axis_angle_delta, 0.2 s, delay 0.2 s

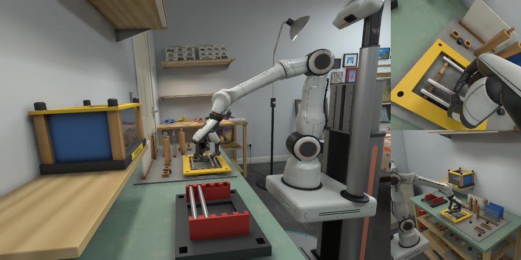R 477 -61 34, -22 0 -98, 98 -1 -22, 0, tips 24 53 154, 26 80 156, 9 64 89, -14 61 80, -31 60 72. Base. Camera 599 813 342, -7 -98 -18, -100 8 -5

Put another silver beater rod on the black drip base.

position: 0.3 0.4 1.9; rotation: 0.49 -0.61 0.62 0.8; gripper: 0.0; thumb: 0.1 0.4 -0.2; index: 0.1 -0.5 -0.2; middle: 0.0 0.0 0.0; ring: 0.0 0.0 0.0; little: 0.1 0.0 0.0
